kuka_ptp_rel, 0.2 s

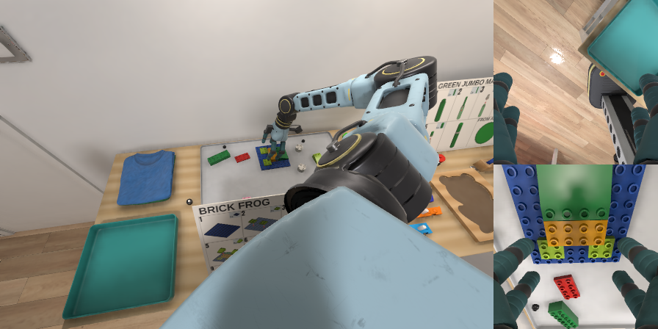R joints 26 90 -62 89 106 -47 -152, 369 -501 62, 13 19 -97, -79 62 1, 76, tips 19 -46 131, 19 46 131, -19 46 131, -19 -45 131. L joints 78 64 -54 100 -91 115 -56, 456 341 370, 0 0 -100, 0 -100 0, 112, tips 19 66 131, 19 -66 131, -19 -66 131, -19 66 131. Torso joints 727. Base. Head -48 55. Camera 101 -54 677, 38 -43 -82, -74 -67 0

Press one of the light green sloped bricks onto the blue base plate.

R: PTP_REL {A1 -2.03, A2 4.73, A3 -2.00, A4 2.68, A5 1.31, A6 4.83, A7 8.71}
R: GRIP(75.7)
L: PTP_REL {A1 0.00, A2 0.04, A3 0.02, A4 0.05, A5 0.02, A6 0.00, A7 0.02}
